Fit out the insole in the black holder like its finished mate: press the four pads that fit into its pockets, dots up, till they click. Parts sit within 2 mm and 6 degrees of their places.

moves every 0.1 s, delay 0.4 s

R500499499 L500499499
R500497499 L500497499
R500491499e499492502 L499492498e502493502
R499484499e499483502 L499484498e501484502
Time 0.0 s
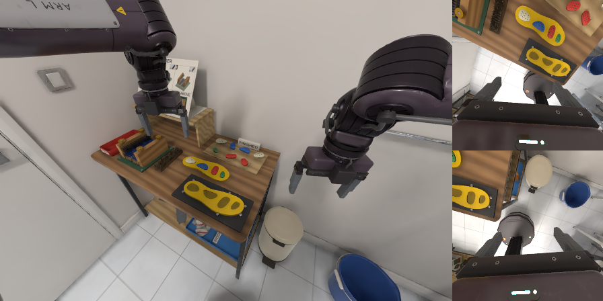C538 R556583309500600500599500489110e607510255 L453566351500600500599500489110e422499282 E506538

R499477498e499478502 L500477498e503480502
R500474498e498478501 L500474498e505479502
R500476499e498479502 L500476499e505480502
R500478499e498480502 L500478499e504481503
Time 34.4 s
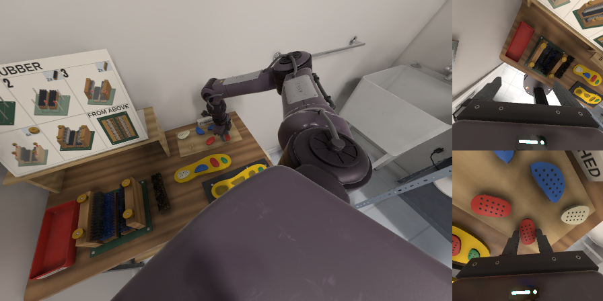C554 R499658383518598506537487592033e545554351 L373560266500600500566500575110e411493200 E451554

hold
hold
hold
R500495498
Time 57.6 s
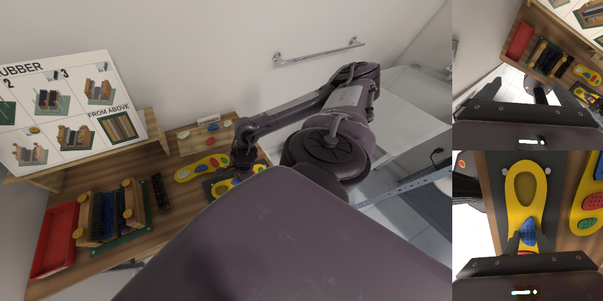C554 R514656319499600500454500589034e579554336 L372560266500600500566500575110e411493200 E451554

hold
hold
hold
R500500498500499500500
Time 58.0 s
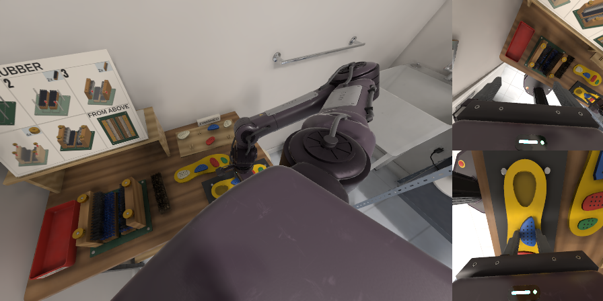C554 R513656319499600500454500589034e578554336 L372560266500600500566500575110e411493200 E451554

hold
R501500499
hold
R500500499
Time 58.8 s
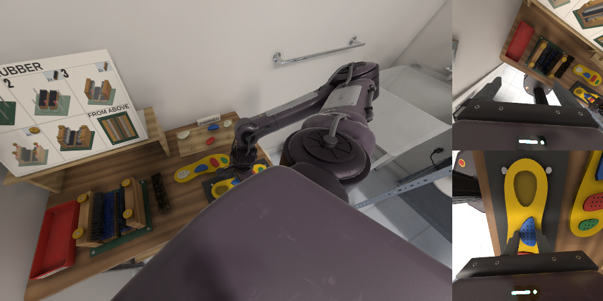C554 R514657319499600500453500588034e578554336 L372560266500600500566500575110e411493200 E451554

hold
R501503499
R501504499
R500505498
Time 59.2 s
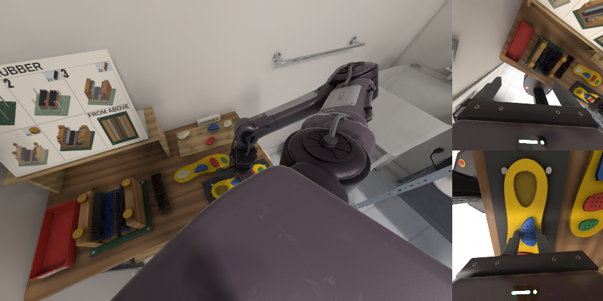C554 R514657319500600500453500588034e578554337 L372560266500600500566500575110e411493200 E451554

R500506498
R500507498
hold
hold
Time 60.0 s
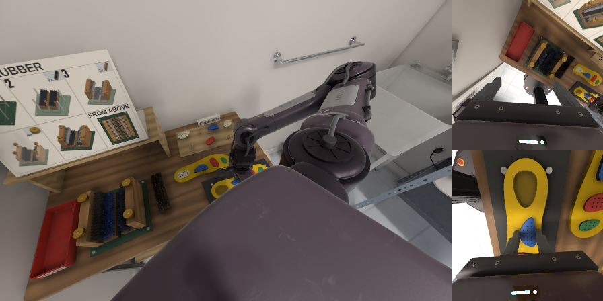C554 R513657319500600500453500588033e577554338 L372561266500600500566500575110e410494201 E451554

hold
R501507498
R501505499
R501503499
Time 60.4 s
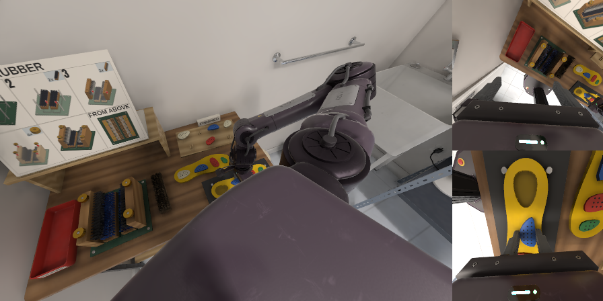C554 R513657319500600500453500588033e577554338 L372561266500600500566500575110e410494201 E451554

R501501499
R501500499
R500498499
hold
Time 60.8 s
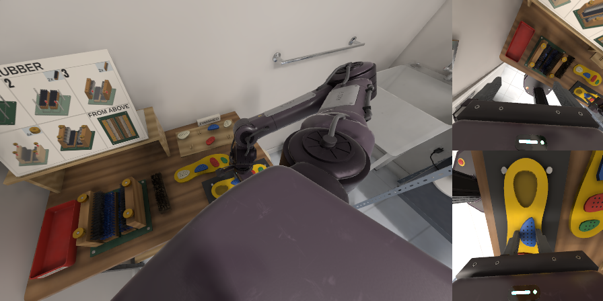C554 R514657319500600500453500588033e577554337 L372560266500600500566500575110e411494201 E451554

hold
hold
R501499499500500500508
R501498499
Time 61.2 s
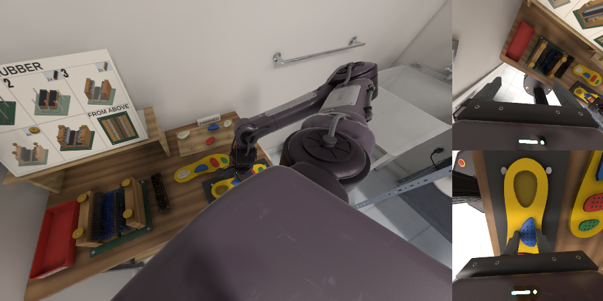C554 R513657319499600500453500588033e578554337 L372560266500600500566500575110e411493200 E451554

hold
R501498499
hold
hold
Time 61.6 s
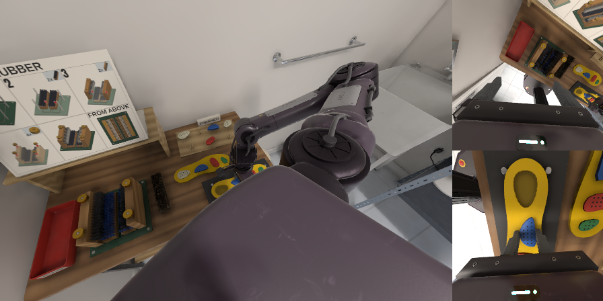C554 R514657319499600500453500588033e578554337 L372560266500600500566500575110e411493200 E451554

hold
R500499499
hold
hold
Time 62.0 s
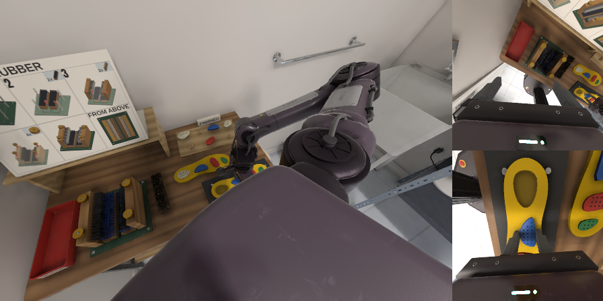C554 R514656319499600500453500588034e579554336 L372560266500600500566500575110e411493200 E451554

hold
R500501499501500500490
R500502499501500500514
R501502499500500500506
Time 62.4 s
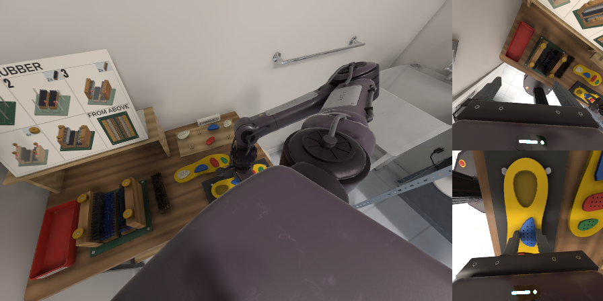C554 R514656319499600500453500588034e578554336 L372560266500600500566500575110e411493200 E451554

hold
hold
hold
hold
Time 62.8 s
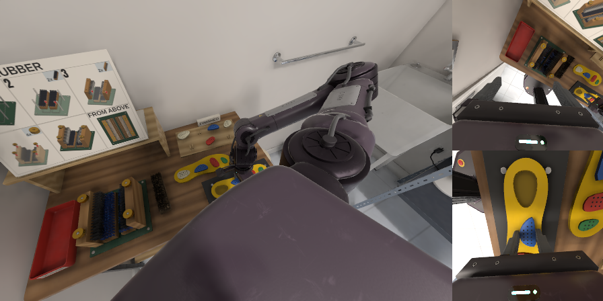C554 R514657319499600500453500588034e578554337 L372560266500600500566500575110e411493200 E451554

hold
hold
R500498499
R500496498
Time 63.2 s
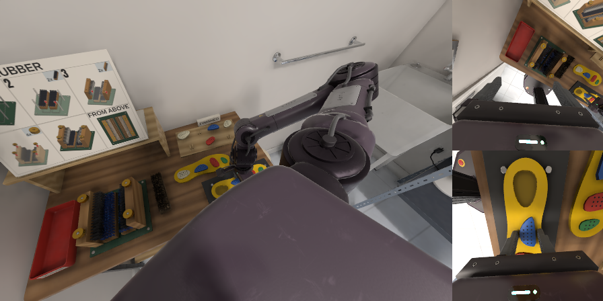C554 R514657319499600500453500588040e578554337 L372560266500600500566500575110e411493200 E451554

R500494498
R500493499
R501493499
R500495499
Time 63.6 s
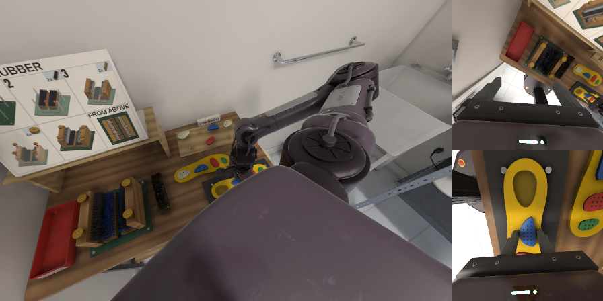C554 R514657319499600500453500588040e578554336 L372560266500600500566500575110e411493200 E451554

R500498499
hold
hold
R504498500500500500495
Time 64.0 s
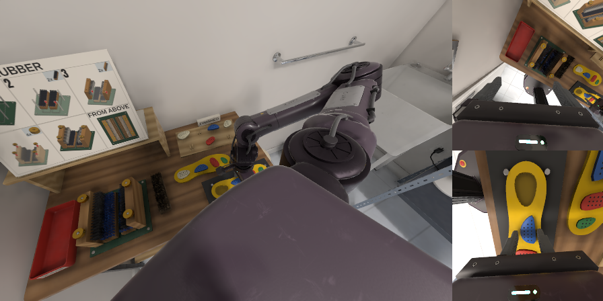C554 R514654319499600500453500588040e579554336 L372560266500600500566500575110e411493200 E451554

R508495502
R512494504500500500495
R516495505500500500495e520499481
R519497507
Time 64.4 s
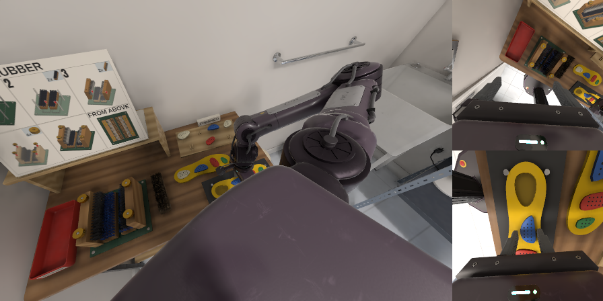C554 R514654319499600500453500588040e579554336 L372560266500600500566500575110e411493200 E451554

R520499508
R520500507
R517501506
R513502504501500500495
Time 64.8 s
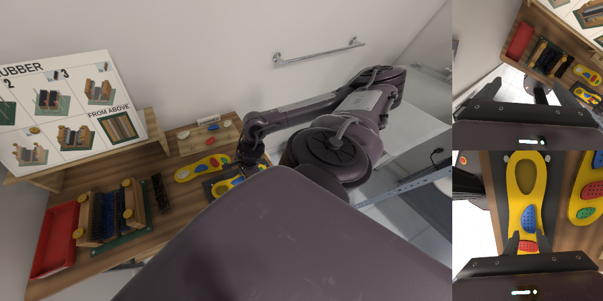C554 R520652321499600500453500588035e586553329 L372561266500600500566500575110e411494200 E451554

R509502502
R504503501500500500495
R501504500
R500503499500500500495
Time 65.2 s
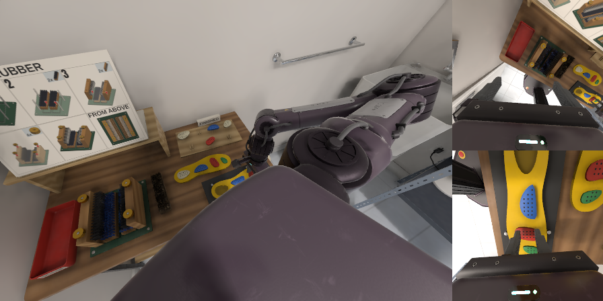C554 R528653325499600500453500588025e594552319 L372561266500600500566500575110e410494200 E451554

hold
R501499498500500500495
hold
R500499499500500500497
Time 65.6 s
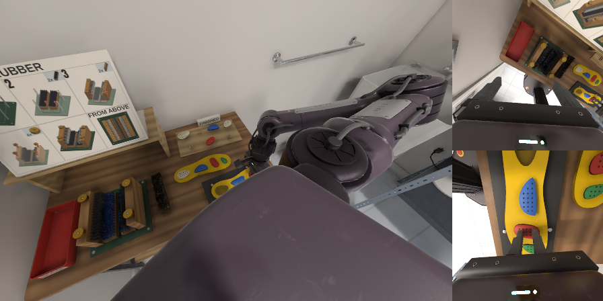C554 R529654326499600500453500588015e596552318 L372561266500600500566500575110e410494200 E451554

hold
R500500499501500500497
R500502499
R500503498
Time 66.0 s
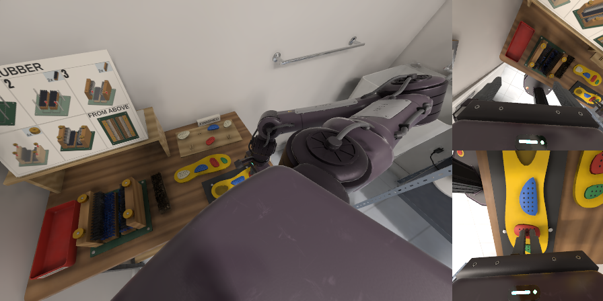C554 R529654325499600500453500588003e596552317 L372561266500600500566500575110e410494200 E451554

R500503499
R500502499
R500502499
R500503499
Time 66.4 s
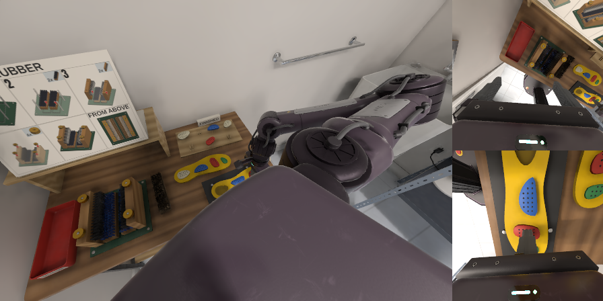C554 R529655326499600500453499588000e596552318 L372561266500600500566500575110e410494200 E451554

R500504499
R500505499
R501507499
R501509499
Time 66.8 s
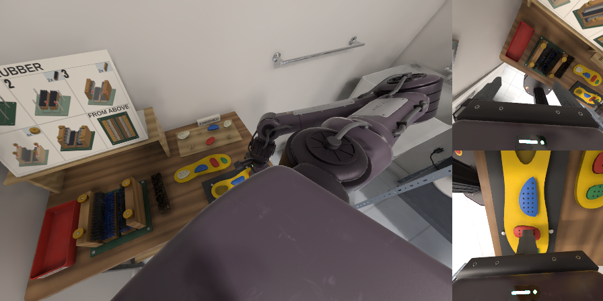C554 R529656326499600500453499588000e595552319 L372561266500600500566500575110e410494201 E451554

hold
R501510499
hold
hold
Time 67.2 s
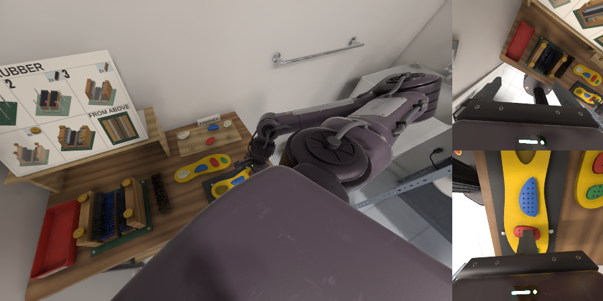C554 R529656326499600501453499588000e595552320 L372561266500600500566500575110e410494201 E451554

R501507499
R501504499
R501500499
R501496499500500500540
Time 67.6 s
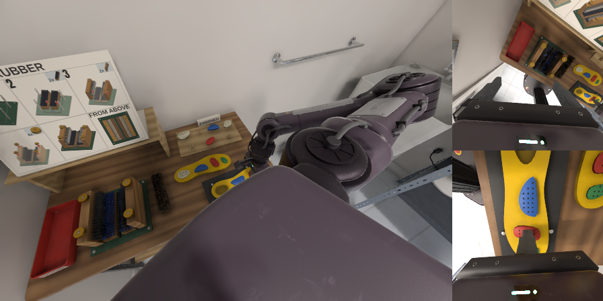C554 R529656326500600501453499588000e595552320 L372561266500600500566500575110e410494202 E451554

R500492499500500500540
R500490498500500500540
R500490498500500500540
R500491498500500500540
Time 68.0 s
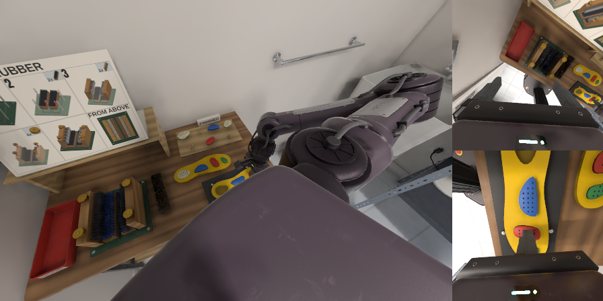C554 R529656326500600500453500588000e595551319 L372561266500600500566500575110e410494201 E451554

R500495499500500500538e501503499
hold
hold
R500499499
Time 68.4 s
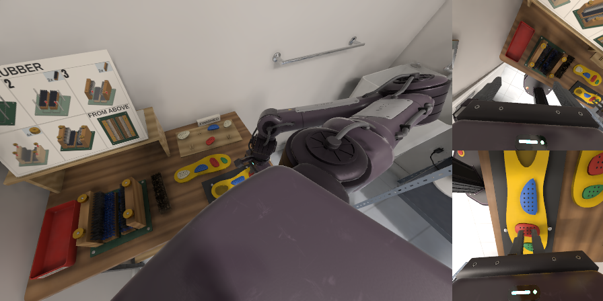C554 R529652325500600500453500588023e596551317 L372560266500600500566500575110e410494200 E451554

hold
hold
R500500499501502500514
R500501499500504500500
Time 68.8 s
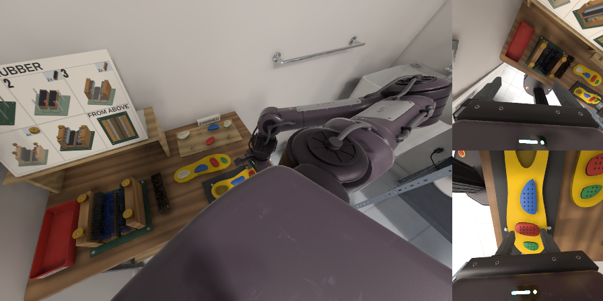C554 R529651325500600500453500588054e596552316 L372560266500600500566500575110e410493200 E451554

R500504499500507500500
R500506499500510500500
R501507499500512500500
R502507499501514500500
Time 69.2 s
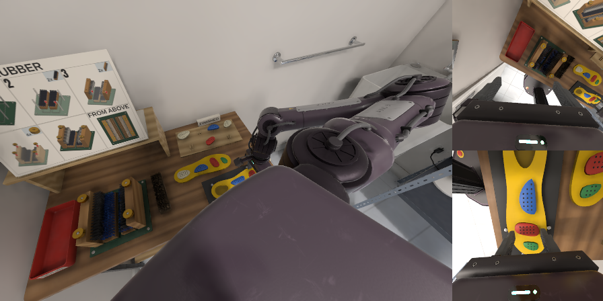C554 R529651325500600500455500589054e596552317 L372560266500600500566500575110e410493201 E451554

R501506499501513500500
R501505499500511500500
R500504499500508500500
R500502499500504500500
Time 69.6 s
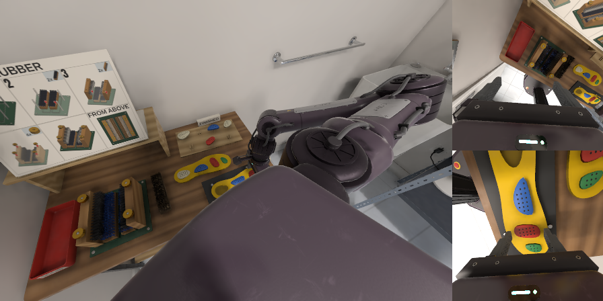C554 R529654326500600500470500595068e596551318 L372560266500600500566500575110e411493200 E451554

R500500499500502500500
hold
hold
R501500498
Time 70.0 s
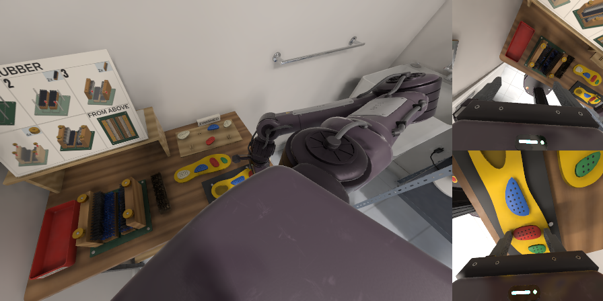C554 R530657326500600500484500599068e595551319 L372560266500600500566500575110e410493200 E451554

R501501498500500500497
R500501498
hold
hold
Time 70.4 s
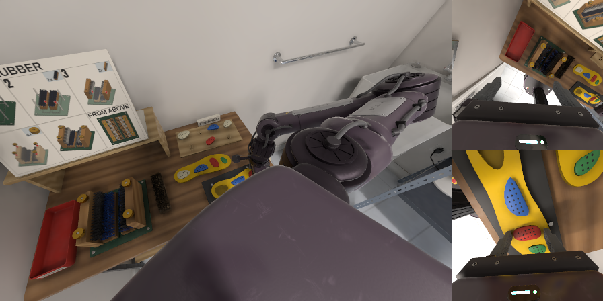C554 R530657326500600500486500599068e595551319 L372560266500600500566500575110e410493200 E451554

R501499499501500500496
R501499499501500500497
hold
R500500499500500500497
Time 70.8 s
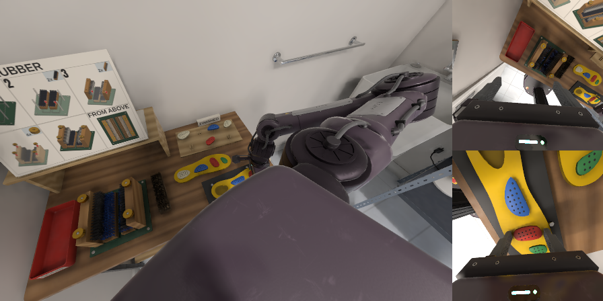C554 R530657325500600500486500599066e594551319 L372560266500600500566500575110e410493200 E451554

hold
hold
hold
R500499499
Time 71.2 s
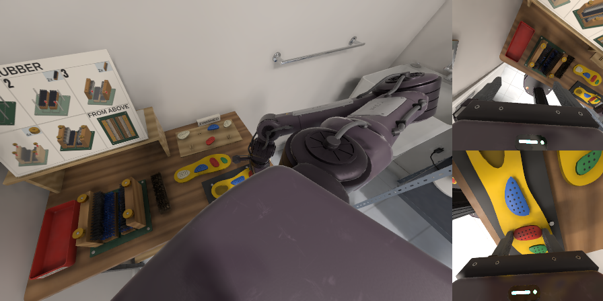C554 R530657325500600501486499599061e595551319 L372560266500600500566500575110e410493200 E451554

hold
R500498498
hold
R500498499
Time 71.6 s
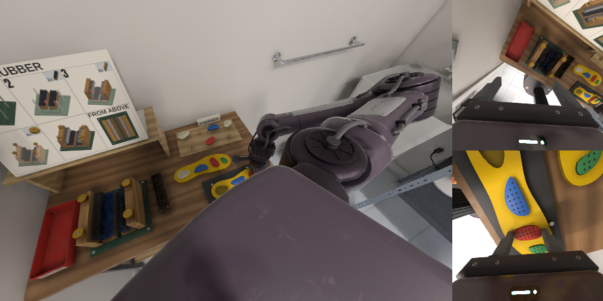C554 R530657325500600501486499599061e595551319 L372560266500600500566500575110e410494201 E451554

hold
hold
hold
hold
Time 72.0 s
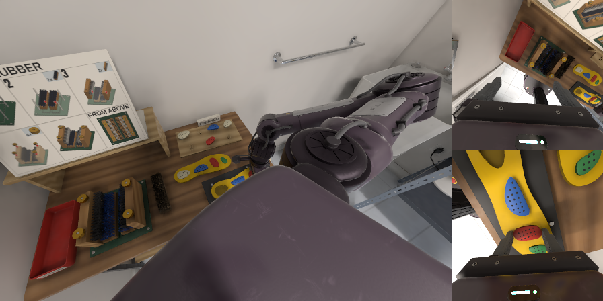C554 R530657325500600501486499599061e595551319 L372560266500600500566500575110e410493200 E451554

R500500499500500500507
hold
hold
hold
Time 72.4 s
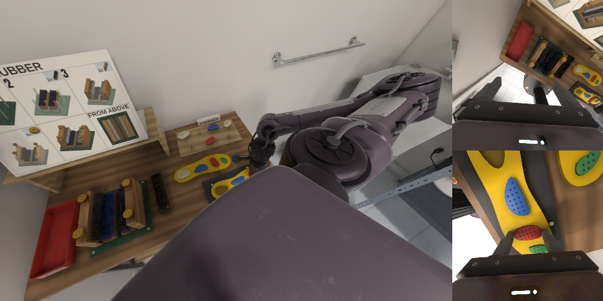C554 R530657325500600501486499599061e595551319 L372560266500600500566500575110e410493200 E451554

hold
hold
hold
hold
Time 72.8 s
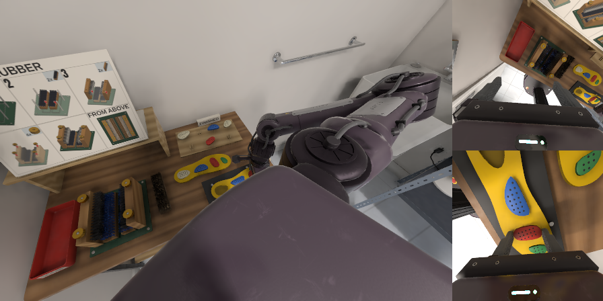C554 R530657325500600501486500599062e595551319 L372560266500600500566500575110e410493200 E451554

R500495499
R500490500e503504495
R498484505
R496478512500499500485
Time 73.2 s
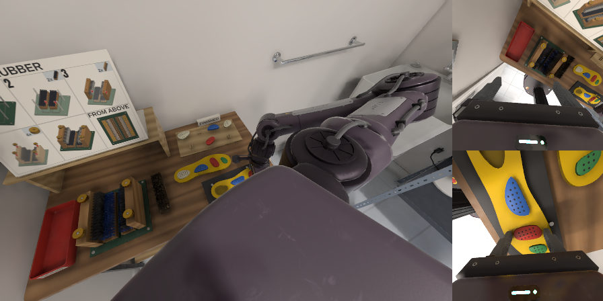C554 R530657325500600501486500599068e595551319 L372560266500600500566500575110e410493200 E451554

R494478520500495500500
R492481527500492500500
R489485531500489500500
R487488533500488500500
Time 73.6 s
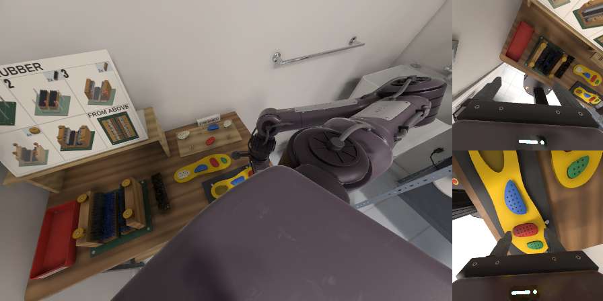C554 R529652328500600501485499599068e596552317 L372560266500600500566500575110e410494200 E451554

R488491533500488500500
R489492534500487500500
R489494534501487500500
R489495535501488500500
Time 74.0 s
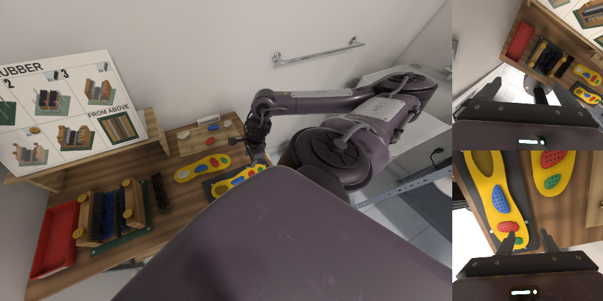C554 R525644340500600500472500596053e593553321 L372561266500600500566500575110e410494200 E451554

R489496535500488500500
R489497534500488500500
R488499534501487500500
R487501534501487500500
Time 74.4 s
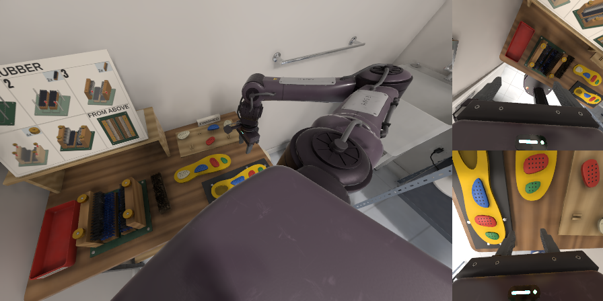C554 R520641356500600500454500589053e587552329 L372560266500600500566500575110e410494200 E451554

R488502535501488500500
R489503535501488500500
R489504534501488500500e470498516 Le500501504
R488504533500488500500
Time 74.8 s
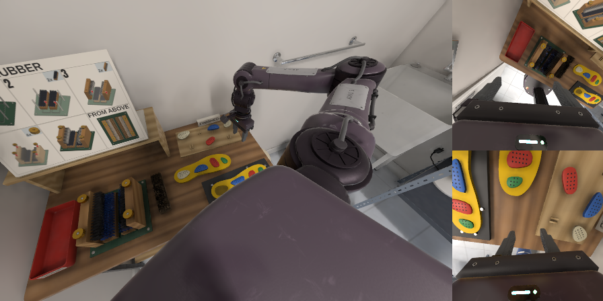C554 R514641372500600500437500578053e578552337 L372560266500600500566500575110e411493200 E451554

R488504534501488500500
R489507533501488500500
R489508532501488500500
R489510530501490500500
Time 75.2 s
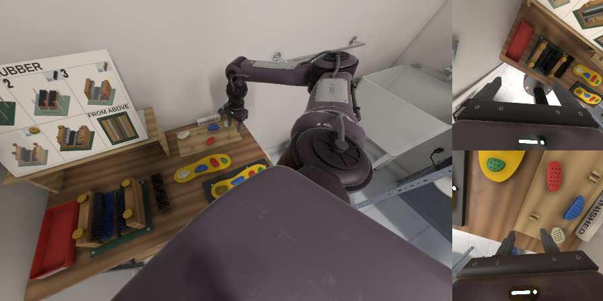C554 R509643388500600499424500565053e566552344 L372560266500600500566500575110e411493200 E451554

R492514523
R495516516500499500500
R498513509
R500509503501500500500
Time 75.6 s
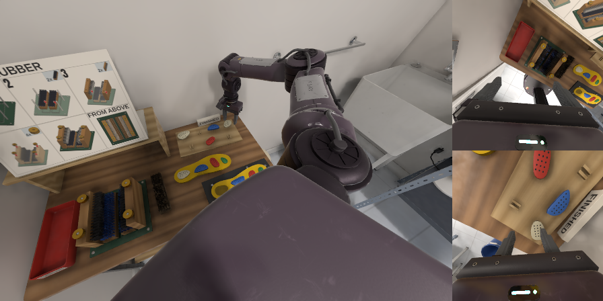C554 R504646403500600499413500549053e551552349 L372560265500600500566500575110e411493199 E451554

R501504500
hold
hold
hold
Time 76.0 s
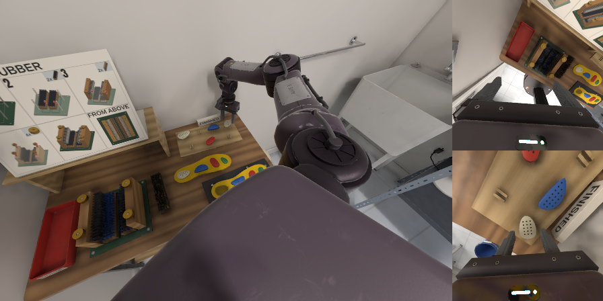C554 R502653410500600499412500547053e539556351 L373560265500600500566500575110e411493199 E451554

R500499498
hold
R500499497
hold
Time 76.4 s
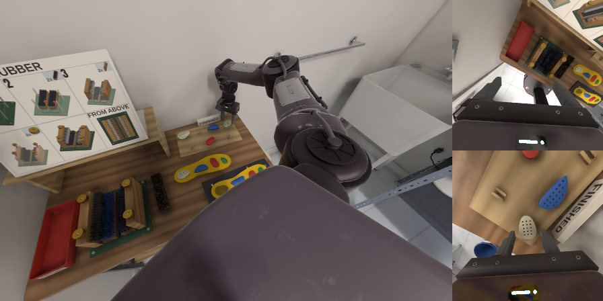C554 R502654411500600500412500547053e538557351 L373560265500600500566500575110e411493199 E451554

hold
hold
hold
R500500497
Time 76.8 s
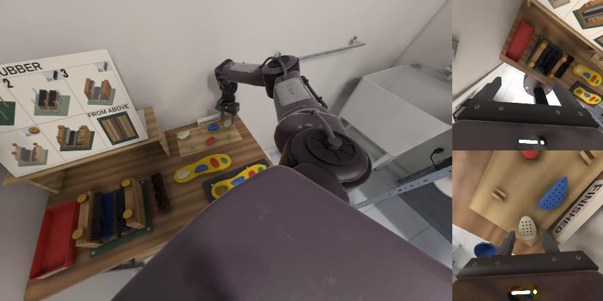C554 R502654410500600500412500547053e538557351 L373560265500600500566500575110e411493199 E451554

R500502497
R501504497
R500504498
R499504498
